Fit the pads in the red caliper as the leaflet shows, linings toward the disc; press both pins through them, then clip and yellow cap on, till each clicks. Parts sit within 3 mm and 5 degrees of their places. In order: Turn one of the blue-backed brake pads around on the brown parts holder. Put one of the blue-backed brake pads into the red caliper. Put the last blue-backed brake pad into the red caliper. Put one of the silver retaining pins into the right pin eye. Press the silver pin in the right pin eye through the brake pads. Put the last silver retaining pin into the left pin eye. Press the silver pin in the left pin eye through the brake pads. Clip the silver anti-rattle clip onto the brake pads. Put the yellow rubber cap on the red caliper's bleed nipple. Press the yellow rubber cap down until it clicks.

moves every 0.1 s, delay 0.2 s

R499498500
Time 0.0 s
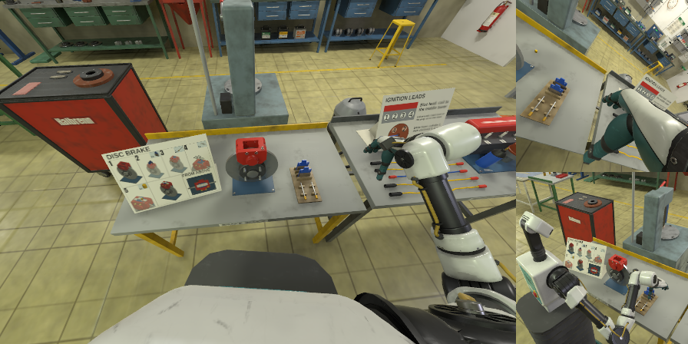C554 R599614344500600500505500600096t515488623i521606624m504606625r487607622l472604602e608603250

hold
Ri501500500r500489501l500498501
R498499500i502500500m501500500r500458494l502476507
Ri502500500m502500500r502437467l506446496
Rr503451448l507440468
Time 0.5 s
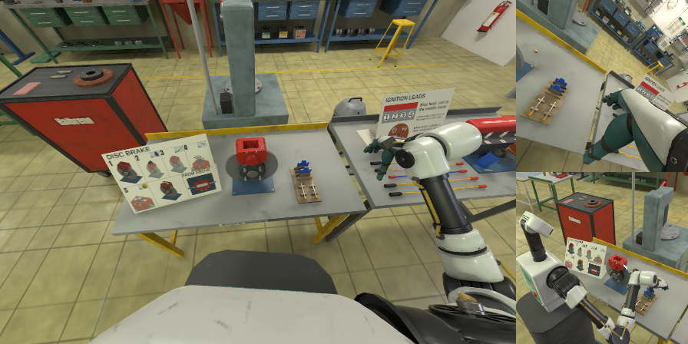C554 R599614344500600500505500600096t515488623i522605624m504606625r487588622l472597606e608603250

Rr502479458l505463455
Rl501490466
hold
Rt500501500i500499500m500499500r500501495l500501494
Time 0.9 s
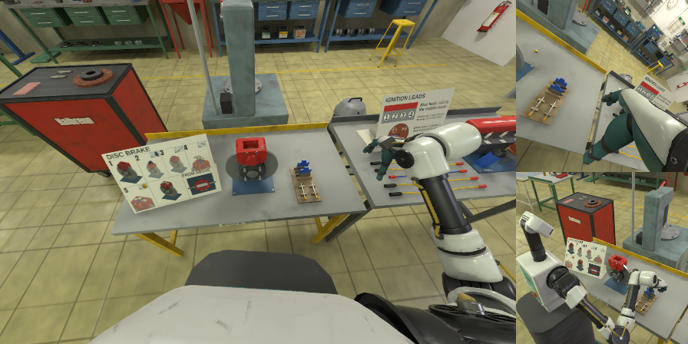C554 R599614344500600500505500600096t515488623i523606624m506606625r490539571l479538566e608603250

R498497500500498499500t500512501i500485501m500488500
R498494499499496498500t500512501
R497491498497492497500t500514501i501488500m500488500
R497489497495488496500t500513500i501489500m500488500
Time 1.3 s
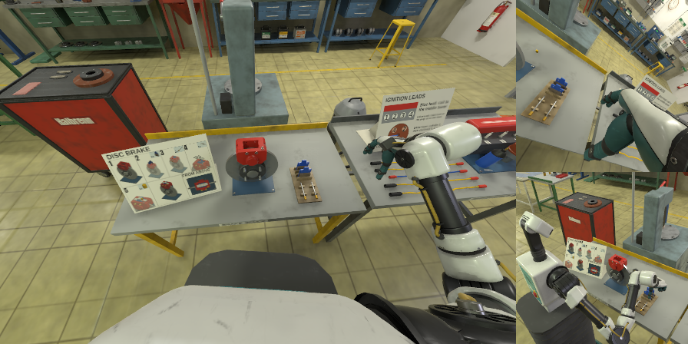C554 R599613344501600499502501600082t515498624i523593625m506596625r490540566l478539560e608602250

R496488497494485496500t500513500i500488500m500488500
R496488496494485497500t500513500i500488500m501488500
R496490496495487498500t500511500i500488500m501488500
R497491496497491498500t500510500i500488500m500488500
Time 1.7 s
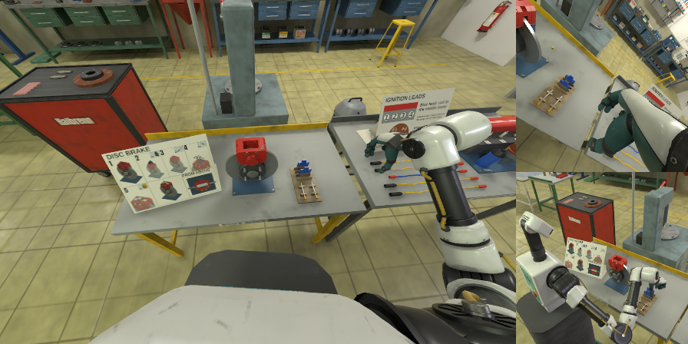C554 R598609342507599493484508598052t515513624i524579625m506582625r490540566l478539560e609600255

R497493497498494499500t500509500i500495500m500488500
Rt500508500i500495500m500495500
Rt500503500m500496500
Ri500498500
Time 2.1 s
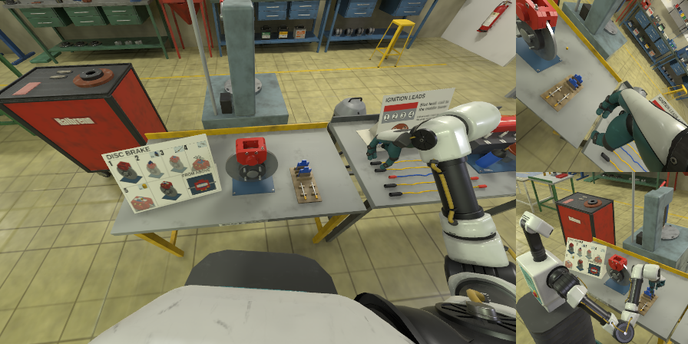C554 R598607341509599490474512596027t515526625i524567626m507568625r490540566l478539560e610599257

Rt501507498i499496499m500495498r500500499l501501499
Rt500502500i500499500m500499500r500499500l501500500
Ri500501500r500499500
R498497500r500500501
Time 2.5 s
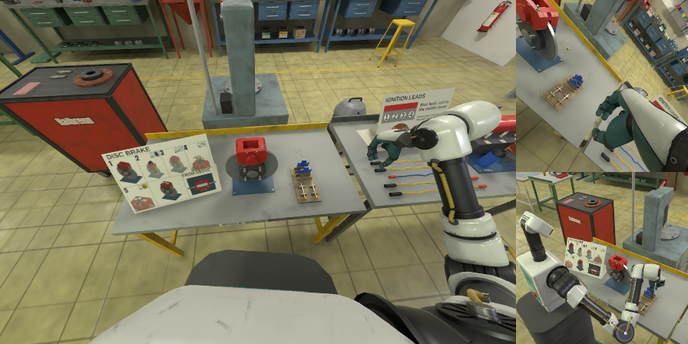C554 R598607341509599490475512596020t516530624i523564625m506564624r490540566l479539559e610599257

Ri500501500m500501500r500501500
R497497501
hold
hold
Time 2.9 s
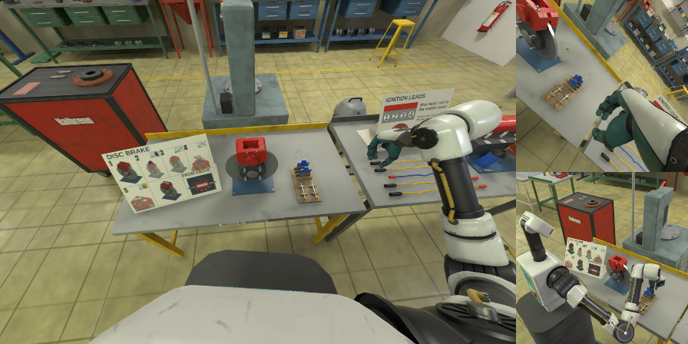C554 R598606341509599490475512596023t515528625i524566625m506566625r490540566l479539560e609599257

R499499499
hold
B500498505
B499495512
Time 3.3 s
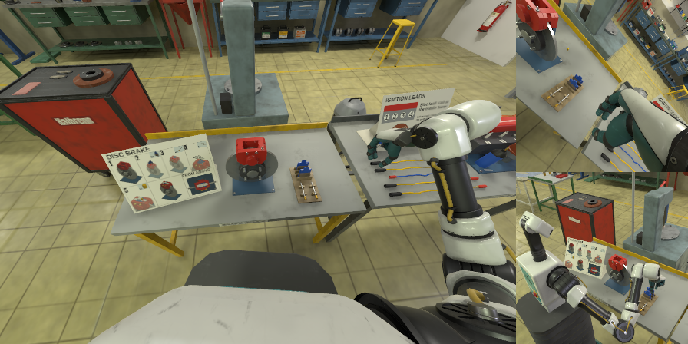C554 R598606341509599490475512596023t515528625i524566625m506566625r490540566l479539560e609599257

B498492521
B498489529
B498486537
B498483545
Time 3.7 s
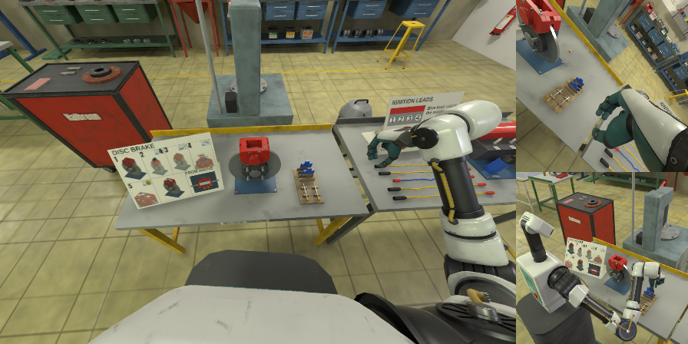C554 R598606341509599490475512596023t515528625i524566625m506566625r490540566l479539560e610599257

B497480552
B497478558
B497476563
B496473570
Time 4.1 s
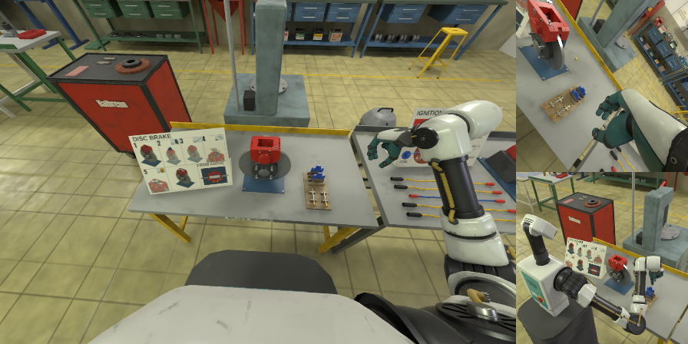C554 R598606341509599490475512596023t515528625i524566625m506566625r490540566l479539560e610599257

B496472573
B497470578
B497469581
B496468582
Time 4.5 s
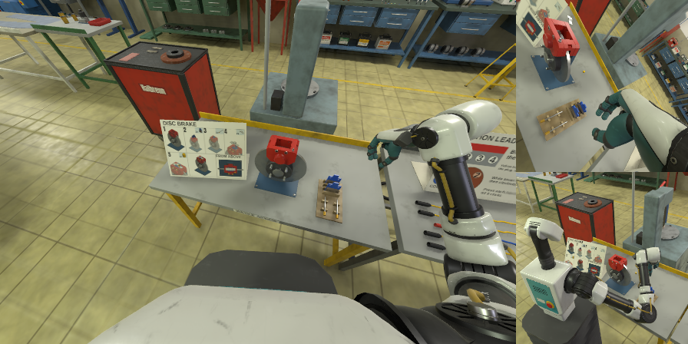C553 R598606341509599490475512596023t515528625i524566625m506566625r490540566l479539560e609599255

B496467584
B496467585
B497469583
B497469582
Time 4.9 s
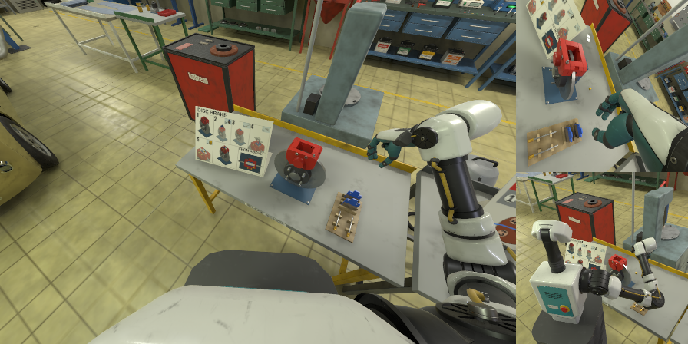C553 R598606341509599490475512596023t515528625i524566625m506566625r490540566l479539560e608599255

B496469580
B496471576
B497472574
B497474569
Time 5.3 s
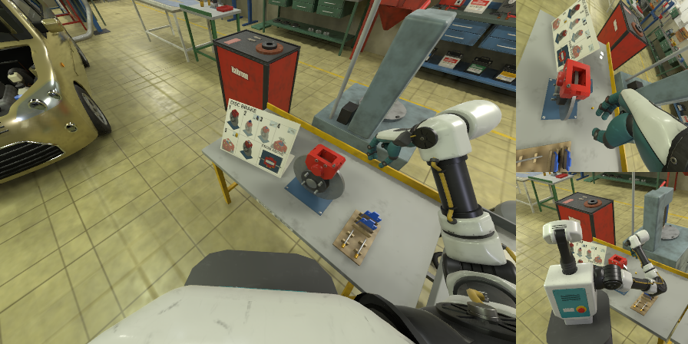C554 R597606341509599490475512596023t515528625i524566625m506566625r490540566l479539560e609599258

B496475563
B497478556
B498481550
B498484543
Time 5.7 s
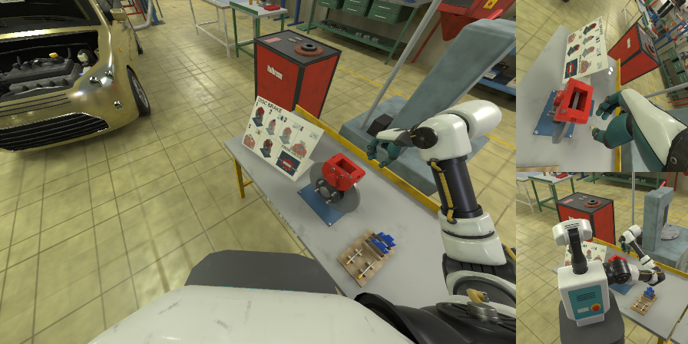C554 R597606341509599490475512596023t515528625i524566625m506566625r490540566l479539560e609599258

B497487535
B498490527
B499493519
B499496510
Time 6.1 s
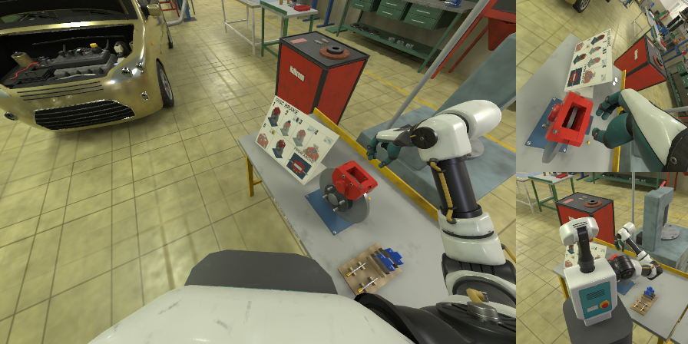C554 R597606341509599490475512596023t515528625i524566625m506566625r490540566l479539560e608599258

hold
hold
hold
hold
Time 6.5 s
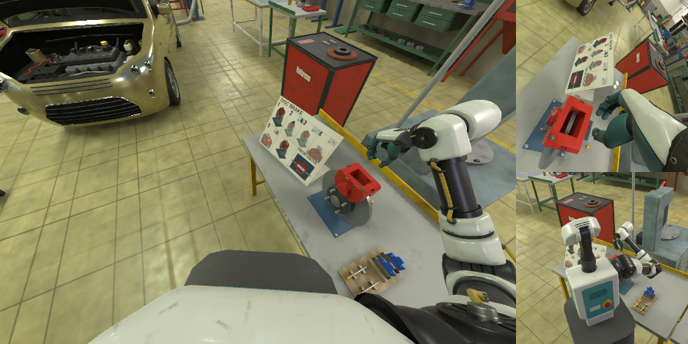C554 R597606341509599490475512596023t515528625i524566625m506566625r490540566l479539560e609599258

hold
R504500495498497499500
R510502489496492499500
R518505484494486499500
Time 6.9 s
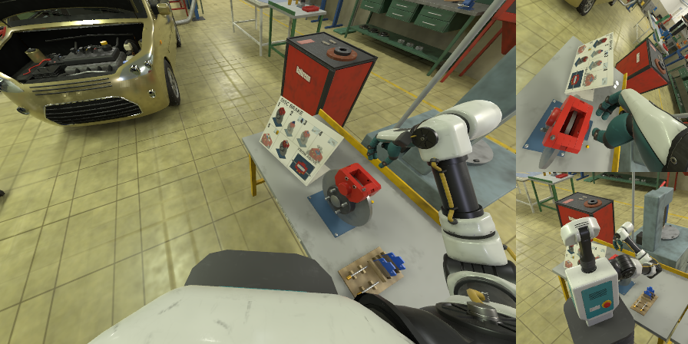C554 R598607341510599489473513595023t515528625i524566625m506566625r490540566l479539560e610598257

R524508480491482499500
R529512474489477500500
R531515469487473501500
R530518465488471503500
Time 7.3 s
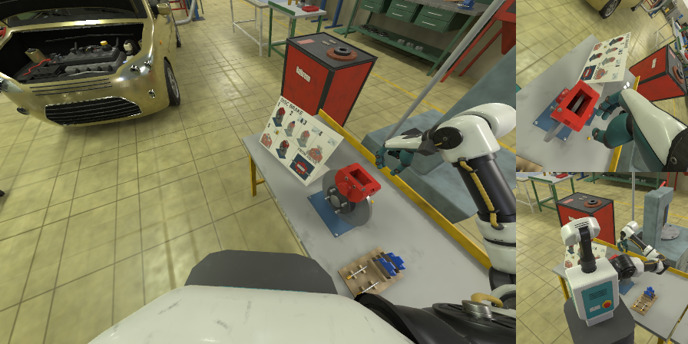C554 R610611330516596479447526581023t515528625i524566625m506566625r490540566l479539560e620584248

R527521463489471505500
R523524461490470507500
R518527460491470509500
R513531458493470510500
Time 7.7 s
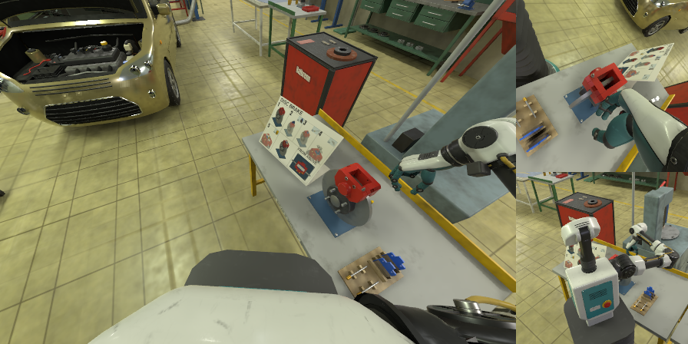C554 R621621315519594472417531547023t515528625i524566625m506566625r490540566l479539560e625572242

R509535456494470510500
R505538454496471511500
R500540453497471512500
R496541452499471513500
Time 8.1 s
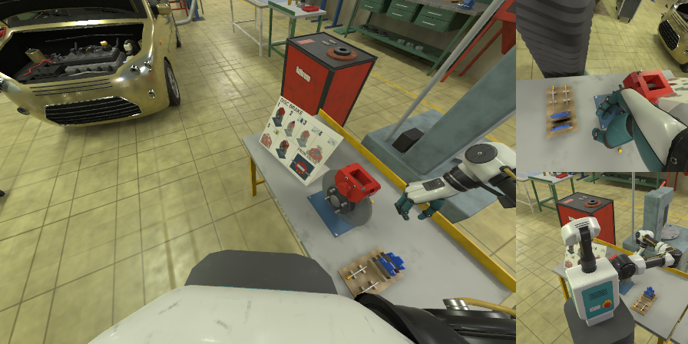C554 R624634299517594472403521512023t515528625i524566625m506566625r490540566l479539560e626570237

R491542453500471513500
R490539459502474511500
R489534467504478509500
R490527478504484507500
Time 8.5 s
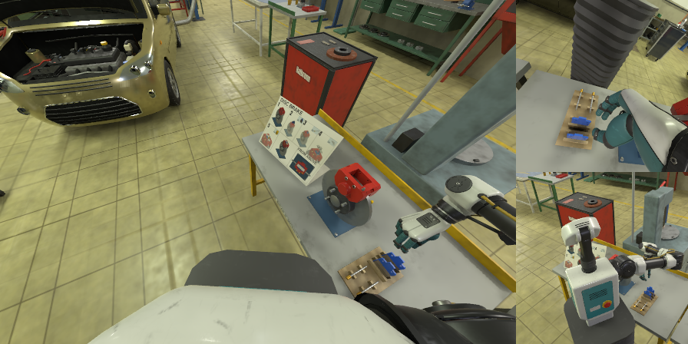C553 R622652281510597477404504473023t515528625i524566625m506566625r490540566l479539560e625572232

R493520488504490504500
R496510496
R498502499
hold
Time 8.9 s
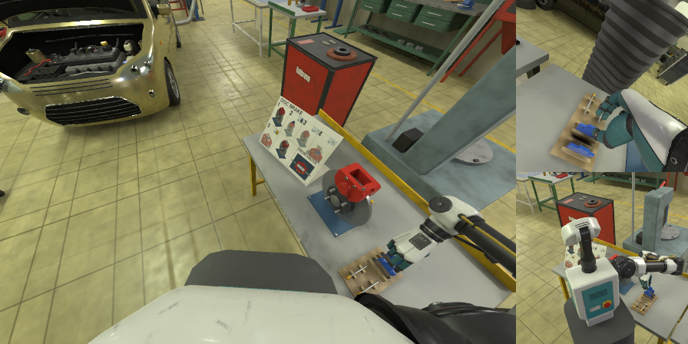C553 R619661275507598484409499458023t515528625i524566625m506566625r490540566l479539560e623578228

hold
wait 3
R499505500
R500512500500499500500
R499516500
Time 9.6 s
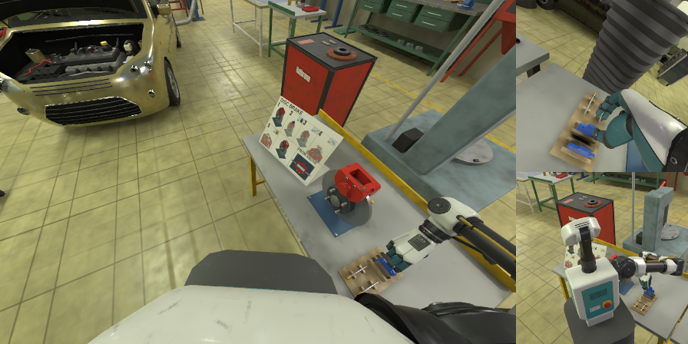C553 R619662275507598484409500458023t515528625i524566625m506566625r490540566l479539560e623579228

R499515500
R499514500500500500500
R499511500
R499506500
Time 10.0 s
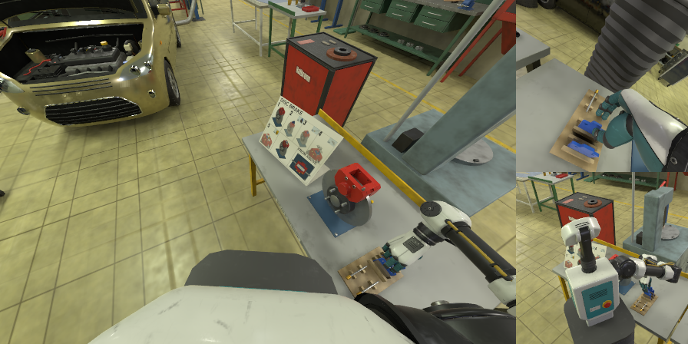C553 R619670275506598484410499457023t515528625i524566625m506566625r490540566l479539560e618590228

hold
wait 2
Rt500506500i500495500m500495500
hold
Rt500505500i500495500m500495500
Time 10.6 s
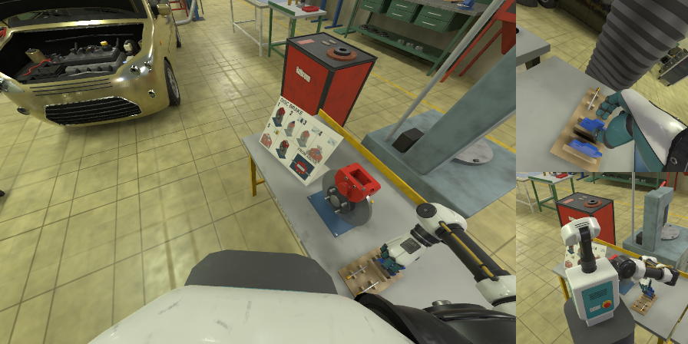C553 R619671275506599484410499457023t515528625i524566625m506566625r490540566l479539560e616592228

Rt500505500i500495500m500495500
Rt500505500i500495500m500495500
Rt500505500i500495500m500495500
Rt500505500i500495500m500495500
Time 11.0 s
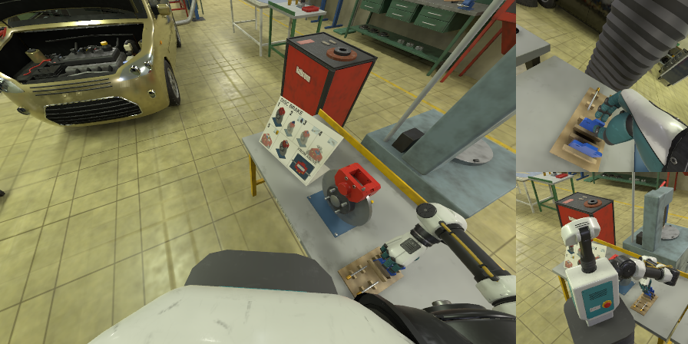C553 R619671275506599484410499457007t515536625i524558626m506558625r490540566l479539560e616592228

Rt500505500i500494500m500495500
Rt500504498i499498499m500498499
Rt501512495i498496497m499496497r500500498l500501498
R499497500t502519492i498493496m499493495r500500497l500500497
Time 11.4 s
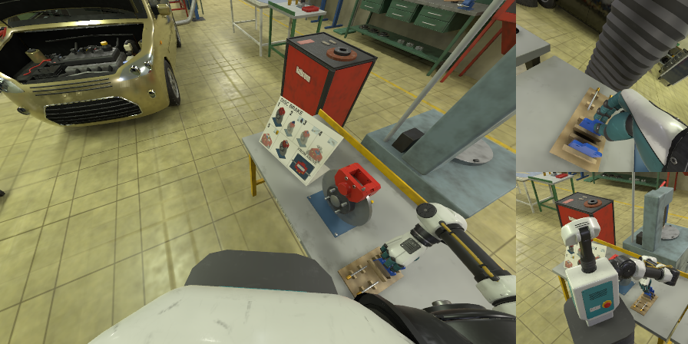C553 R619671275506599484410499457002t515538625i524555626m507555626r490540566l479539560e617592228

R499491500t502519492i498491496m499492495r500500497l501500497
R499484500r500500497l501500497
R500478501t502517493r500500497
R499477501r500500497l500500498
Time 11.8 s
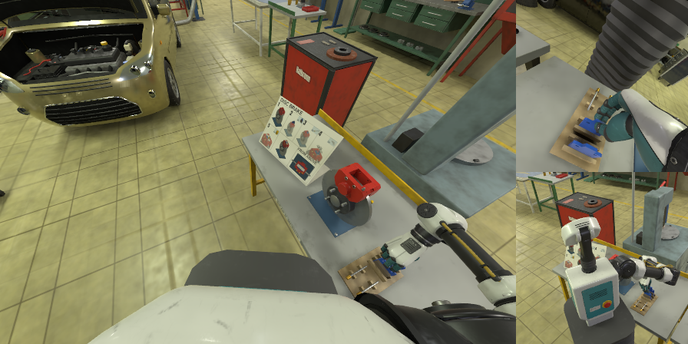C553 R619669275506598484410499457000t515540624i523555625m506555625r490540563l479539557e618589227

R499480500r500500497l500500498
R499487500
R499493500r500501497l500501498
hold
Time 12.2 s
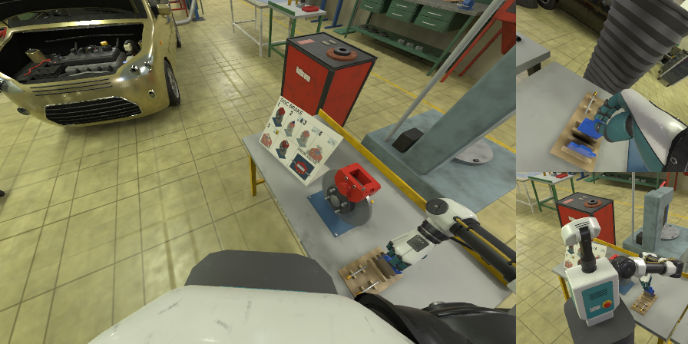C553 R619662275507598484410499457000t515540624i523555625m506555625r490540559l479539554e623578228

hold
R499493500r499501499l500501499
R497487501499500501500
R492478502498501502500
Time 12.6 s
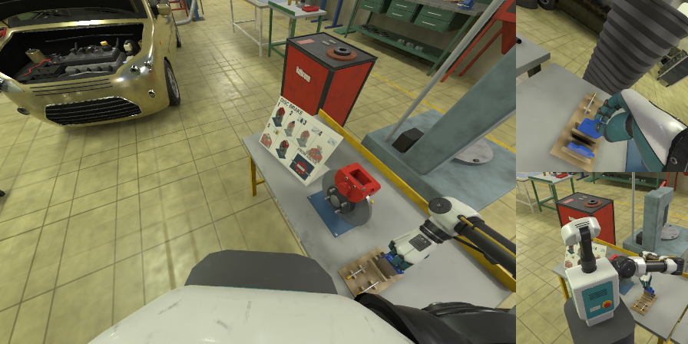C553 R619661275506599484410499457000t515540624i523555625m506555625r490541557l479540552e624576229

R488470505496502503500r500501499l500501499
R494462514496506503500
R503458524496511502500
R516461528497515499500
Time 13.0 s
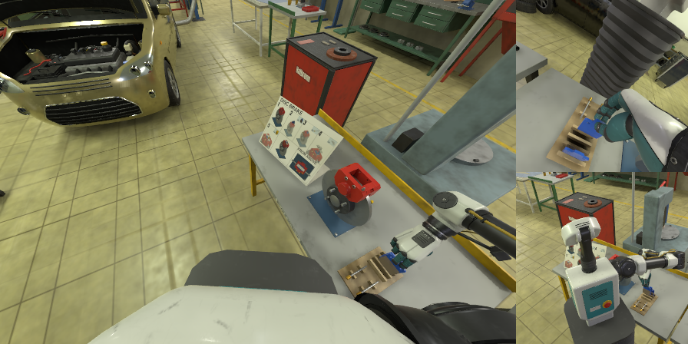C553 R616652276503598480409495459000t515540624i523555625m506555625r490542556l478542551e627565233

R524470526498516497500
R523478519498514497500
R516483513498512497500
R509488507498508497500
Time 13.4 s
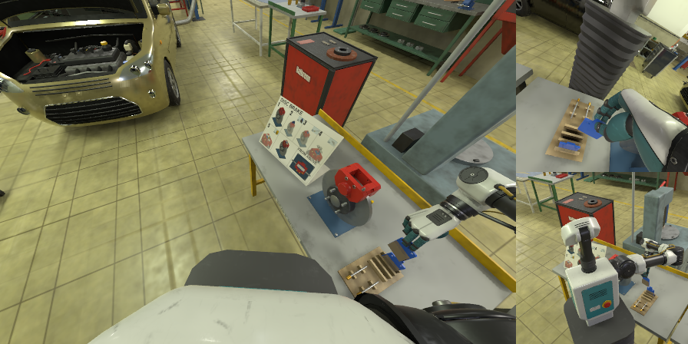C554 R625637288500597476402495481000t515540624i523555625m506555625r490542556l478542551e627567236

R503492503
R500496501
hold
hold
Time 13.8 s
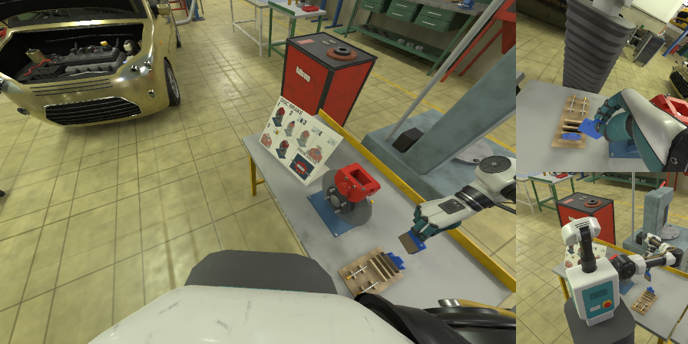C554 R627635290501597474401498488000t515540624i523555625m506555625r490542556l478542551e626568237

hold
B500503499
B502511495
B504522490
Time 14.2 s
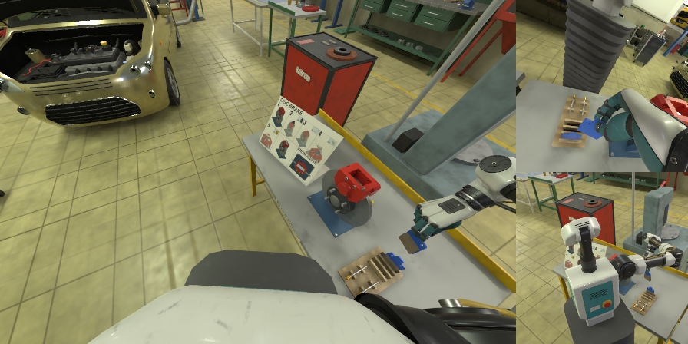C554 R627635290501597474401498488000t515540624i523555625m506555625r490542556l478542551e626568237

B506534484
B508545479
Rt501516493r500501500 B510553476
B511559473
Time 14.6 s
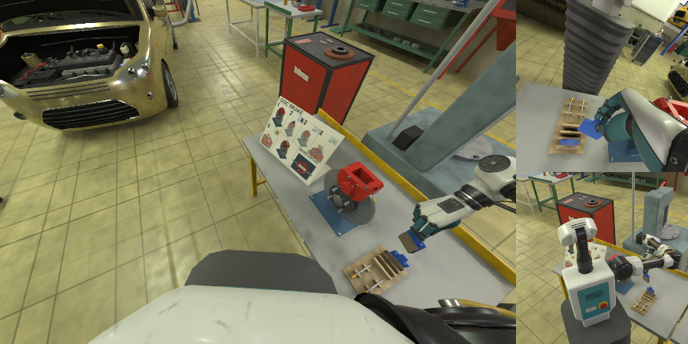C553 R625635290500597474401497488000t515540624i523555625m506555625r490542556l478542551e621568237

B512563471
B512565470
B512563470
B512561471
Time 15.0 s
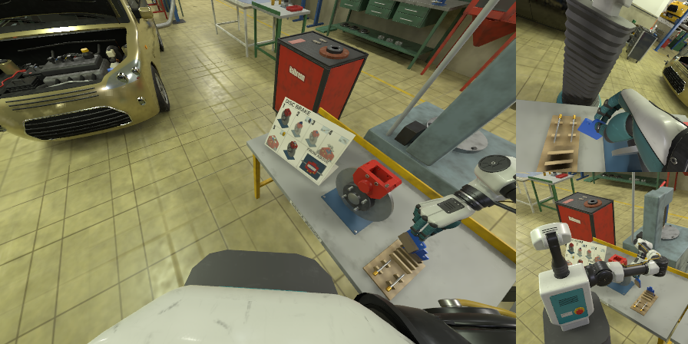C553 R627634290501597475401498488000t515540624i523555625m506555625r490543556l478542551e623568236

B510556474
B508549478
B507539482
B505529486
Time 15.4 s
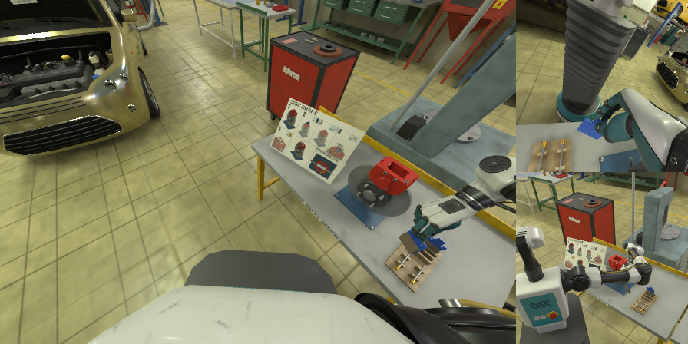C554 R628634290501597474401498488000t515540624i523555625m506555625r490543556l478542551e625569236

B503516492
hold
hold
hold
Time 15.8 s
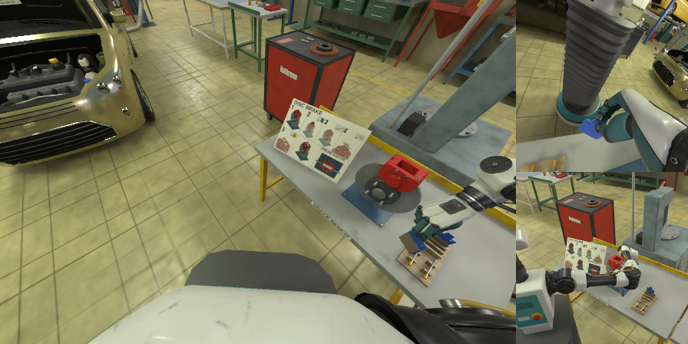C554 R629634290501597474401498488000t515540624i523555625m506555625r490543556l478542551e628569237

hold
hold
hold
hold
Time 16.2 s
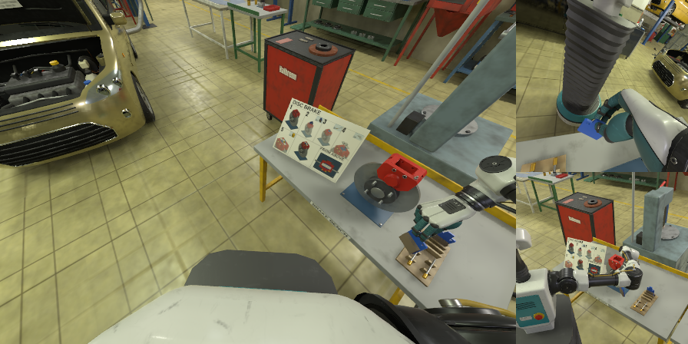C553 R627635290501597474401498488000t515540624i523555625m506555625r490543556l478542551e626568237

hold
hold
hold
R498494503500502500500
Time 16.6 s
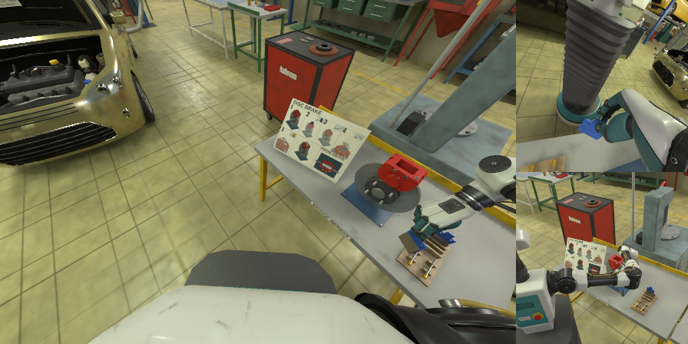C554 R628635290501597474401498488000t515540624i523555625m506555625r490543556l478542551e627568237

R497489507500504499500
R495482515500509498500
R494475522499515498500
R492467530499522498500
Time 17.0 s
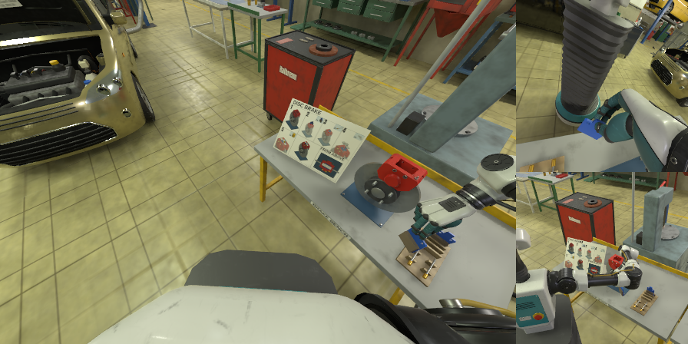C554 R627633292501597474400498492000t515540624i523555625m506555625r490543556l478542551e626568238

R491462535499527497500
R491458537499529497500
R491457537499530498500
R492458537499531499500
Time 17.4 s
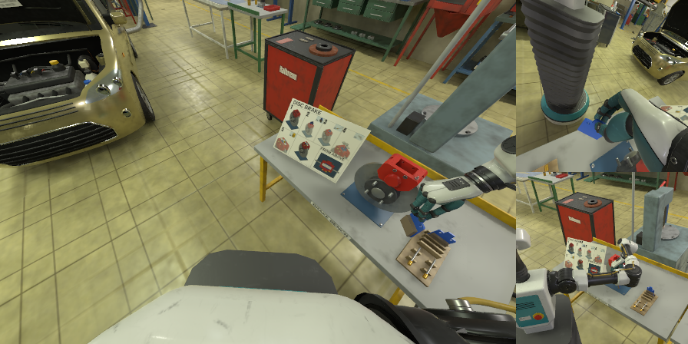C554 R624620305496596473403502524000t515540624i523555625m506555625r490543556l478542551e627565240

R494460536499531499500
R496463535499531499500
R498466533499531498500
R500471532499531497500
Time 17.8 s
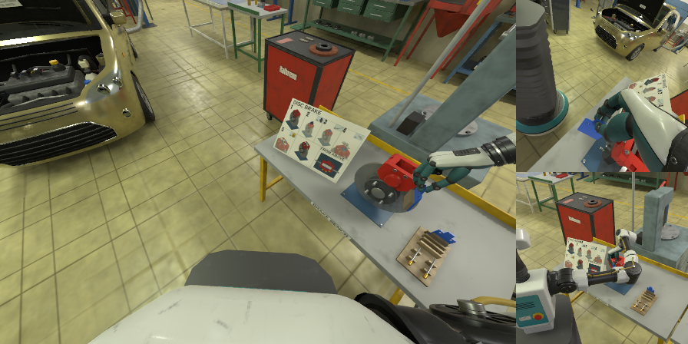C554 R621602322485596476425505566000t515540624i523555625m506555625r490543556l478542551e627565243

R503474531500531497500
R506479529501531497500
R508484527501530496500
R509489524501530496500
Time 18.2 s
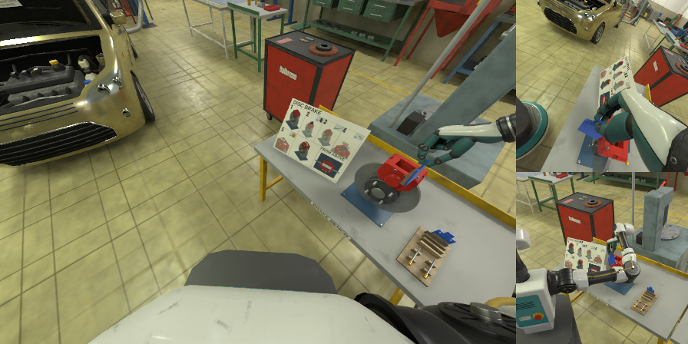C554 R623592335480596483461508592000t515540624i523555625m506555625r490543556l478542551e626568247

R511492523501530496500
R513495520502530496500t501516494i498490496
R513498518502530496500
R514502514502531496500
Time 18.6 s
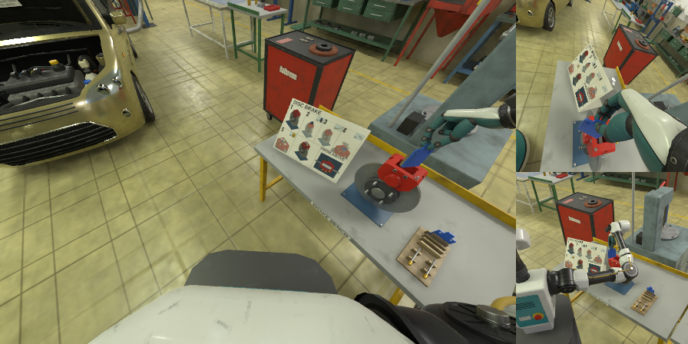C554 R627589344479597492497507600000t515540624i523555625m506555625r490543556l478542551e623574252

R514505511503531496500
R515508508504531496500
R514510505504529497500
R513511501505527497500
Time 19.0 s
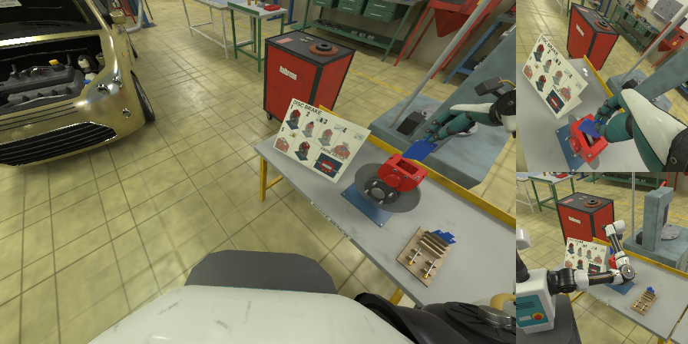C554 R634591350484599506545502589000t514540624i523555625m506555625r490543556l478542551e620581255

R512513499505524498500
R509513497504520498500
R506512497502515499500
R502508498501509499500
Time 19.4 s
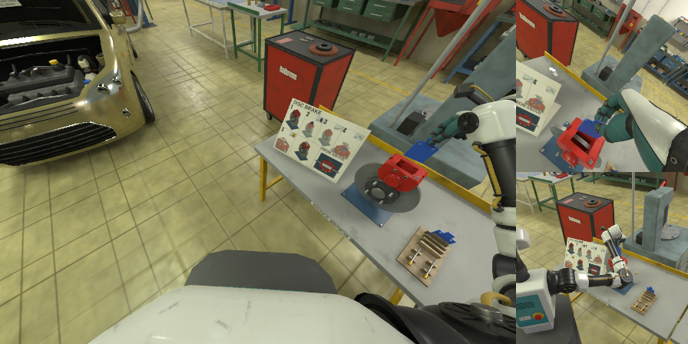C554 R640596351490598516571496571000t514540624i523555625m506555625r490543556l478542551e617587254

R501504499
R499500499
hold
hold
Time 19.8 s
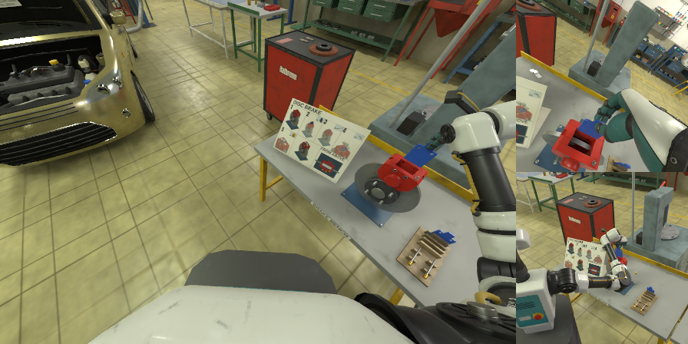C554 R641600351492598519578494562000t514540624i523555625m506555625r490543556l478542551e616590254

hold
hold
hold
hold
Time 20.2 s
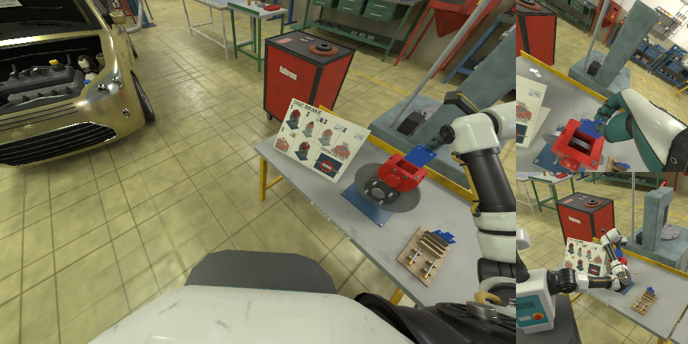C554 R641600351493598519578494563000t514540624i523555625m506555625r490543556l478542551e616590254

R498501500501502499500
R497504500501503499500
R497507500500502499500
R498509500
R499511500
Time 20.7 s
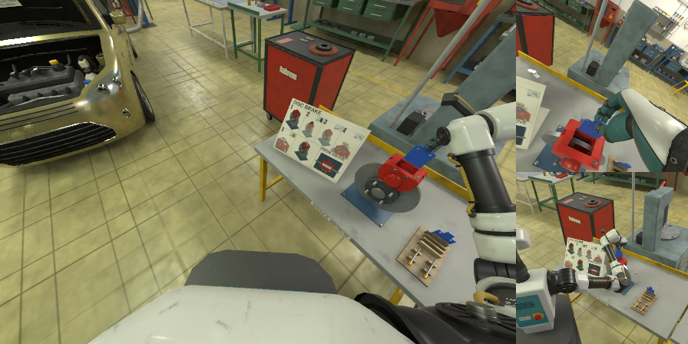C554 R641601351494598520579493561000t514540624i523555625m506555625r490543556l478542551e615592254

R500513500
R501518501
R501520501
R500522501
